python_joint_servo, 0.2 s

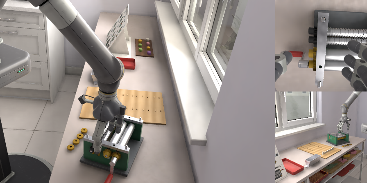R joints 13 38 26 108 -37 47 -85, 578 71 157, -1 0 -100, -16 99 0, 100, tips 0 -68 176, 30 57 178, 0 55 178, -30 55 178. Torso joints 781. Base. Camera 961 -597 858, -32 78 -54, 89 44 10
arm.servo_j([0.226, 0.657, 0.450, 1.879, -0.637, 0.821, -1.477])
arm.gripper.move(0.100)
arm.move_thumb(0.000, -0.068, 0.176)
arm.move_index(0.030, 0.057, 0.178)
arm.move_middle(0.000, 0.055, 0.178)
arm.move_ring(-0.030, 0.055, 0.178)
torso.move(0.781)
base.move(0.000, 0.000, 0.000)

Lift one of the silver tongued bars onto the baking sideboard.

arm.servo_j([0.222, 0.664, 0.448, 1.873, -0.640, 0.817, -1.474])
arm.gripper.move(0.081)
arm.move_thumb(0.000, -0.058, 0.176)
arm.move_index(0.030, 0.045, 0.178)
arm.move_middle(0.000, 0.043, 0.178)
arm.move_ring(-0.030, 0.043, 0.178)
